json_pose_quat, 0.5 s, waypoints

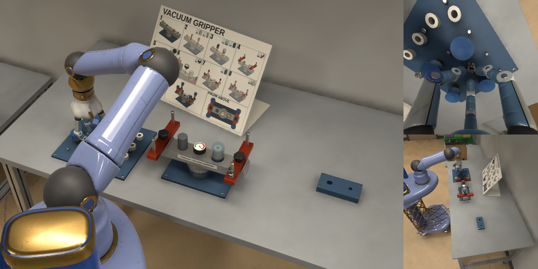R 514 -1 61, 0 0 -100, 20 98 0, 22, tips 0 -19 146, 16 9 146, -16 9 147. Base. Camera -682 -165 1145, 72 -10 -68, -13 -99 1
{"arm": {"position": [0.514, -0.001, 0.061], "rotation": [0.001, 0.101, 0.995, -0.001], "gripper": 0.022, "thumb": [0.000, -0.019, 0.146], "index": [0.016, 0.009, 0.146], "middle": [-0.016, 0.009, 0.147]}, "base": [0.000, 0.000, 0.000]}

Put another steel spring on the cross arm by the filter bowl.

{"arm": {"position": [0.514, 0.000, 0.035]}}
